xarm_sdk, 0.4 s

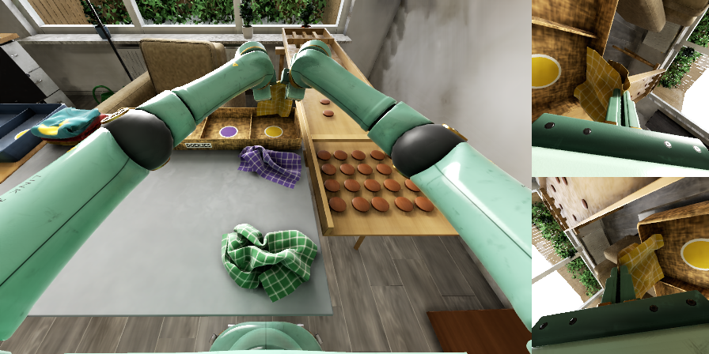R 831 -81 924, 80 11 -59, -60 14 -79, 3. L 831 4 922, 80 -11 -59, 60 14 79, 3. Base. Head 0 52. Camera 216 0 1206, 62 0 -78, 0 -100 0
right.set_servo_cartesian([831.2, -81.3, 924.3, -126.8, 10.3, -90.0])
right.set_gripper_position(20)
left.set_servo_cartesian([830.5, 3.8, 922.2, 126.8, 10.1, 89.9])
left.set_gripper_position(21)
base.move(0.0, 0.0, 0.0)
head.move(-0.1, 51.6)

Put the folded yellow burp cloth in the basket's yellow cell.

right.set_servo_cartesian([839.2, -80.5, 892.3, -125.8, 10.3, -90.2])
right.set_gripper_position(0)
left.set_servo_cartesian([839.2, 3.8, 890.2, 125.8, 10.1, 90.0])
left.set_gripper_position(0)
head.move(-0.2, 51.6)
